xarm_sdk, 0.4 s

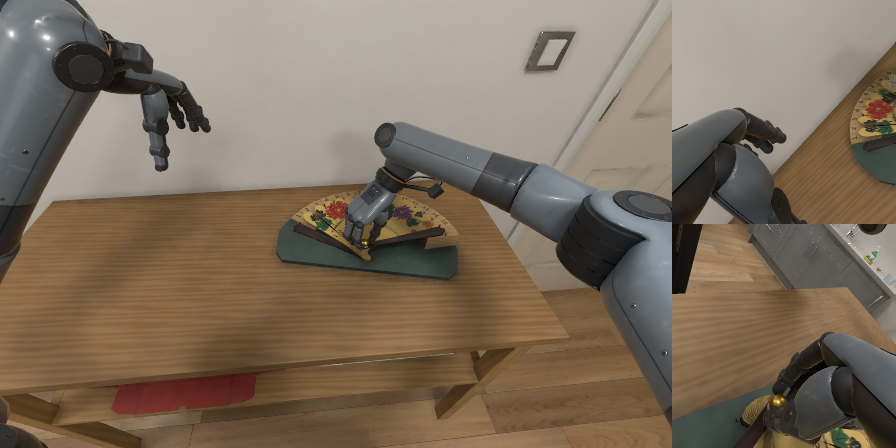R 587 9 82, 3 -1 -100, -62 78 -2, 15, tips 20 33 125, 25 65 125, 6 64 125, -13 40 67. L 516 319 345, 0 0 -100, -100 0 0, 96, tips 17 13 122, 29 -106 123, 6 -107 125, -18 -107 121. Base. Head 8 45. Camera 131 12 588, 70 10 -71, 14 -99 0
right.set_servo_cartesian([586.8, 9.0, 81.5, -178.8, 0.9, -141.5])
right.set_gripper_position(136)
right.move_thumb(20.3, 32.6, 124.8)
right.move_index(25.2, 65.3, 125.4)
right.move_middle(5.6, 63.6, 124.8)
right.move_ring(-13.1, 40.4, 66.6)
left.set_servo_cartesian([515.9, 319.5, 344.9, 179.9, 0.0, -90.0])
left.set_gripper_position(850)
left.move_thumb(16.8, 12.6, 122.0)
left.move_index(29.1, -106.0, 123.5)
left.move_middle(5.6, -106.9, 124.6)
left.move_ring(-18.0, -107.0, 121.0)
base.move(0.0, 0.0, 0.0)
head.move(8.3, 45.3)

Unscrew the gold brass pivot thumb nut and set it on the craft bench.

right.set_servo_cartesian([585.6, 9.2, 81.9, -179.4, 1.5, -170.2])
right.set_gripper_position(321)
right.move_thumb(17.3, 20.7, 123.8)
right.move_index(26.0, 72.8, 124.9)
right.move_middle(5.6, 72.1, 124.8)
right.move_ring(-13.3, 40.5, 66.0)
left.set_servo_cartesian([515.5, 319.1, 345.2, 180.0, 0.0, -90.0])
